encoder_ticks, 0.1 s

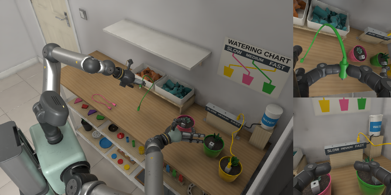R joints 130 59 -129 130 -13 -60 -150, 658 -222 209, 100 4 -3, 4 -100 0, 37, tips 0 -28 129, 23 103 129, 0 27 130, -23 103 129. L joints 158 27 -111 109 -67 16 -74, 556 76 321, 71 -11 -69, 21 -91 36, 7, tips 0 15 129, 23 -77 145, 0 -10 131, -23 -78 145. Torso joints 507. Base. Camera 86 -764 1107, 38 63 -68, 85 -53 -3
3532,2720,581,3532,1904,1365,345,37,0,-28,129,23,103,129,0,27,130,-23,103,129,3846,2353,786,3283,1286,2231,1206,7,0,15,129,23,-77,145,0,-10,131,-23,-78,145,507,0,0,2048

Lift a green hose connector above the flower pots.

3532,2720,581,3532,1905,1365,344,36,0,-28,130,23,103,129,0,27,130,-23,103,129,3845,2343,819,3253,1280,2217,1107,0,0,5,124,23,-77,145,0,8,119,-23,-78,145,508,0,0,2048
